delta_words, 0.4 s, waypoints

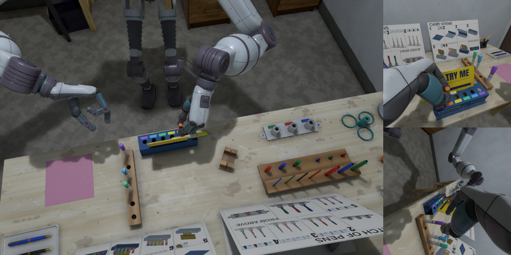R -298 801 411, 38 71 -59, 85 0 53, 16, tips 21 32 153, 23 84 155, 9 54 93. L -29 865 426, -47 88 -9, -20 -1 98, 2, tips 21 -41 153, 24 -72 155, 9 -55 79. Base. Camera 987, 1 90 44, 100 -1 0

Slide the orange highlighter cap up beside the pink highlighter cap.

R right 0 open 1t500500500i500500500m500500500 L right 0 tipaway 0 open 12t501510500i499489499m500503504 B500500500
